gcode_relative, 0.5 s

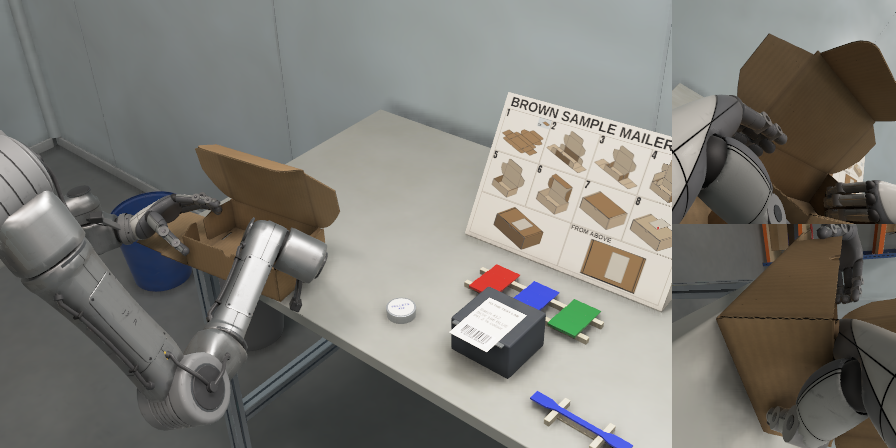R 634 -149 831, 74 12 -67, -14 99 2, 4, tips 17 42 132, 24 61 134, 7 63 134, -11 63 132. L 541 69 875, 21 -97 -14, -93 -15 -34, 99, tips 9 7 134, 25 -108 136, 7 -108 135, -7 -109 130. Base. Camera -249 -1177 1846, 56 60 -57, 69 -72 -8

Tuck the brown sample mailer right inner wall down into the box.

T1 G91 G1 X1.6 Y1.5 Z14.9 A1.9 B1.4 C0.4 S0.0
T1 M100 (index) 0.8 1.1 0.8
T1 M100 (middle) -0.3 -1.3 -0.1
T2 G91 G1 X0.0 Y-0.1 Z0.0 A0.0 B0.0 C0.0 S97.4
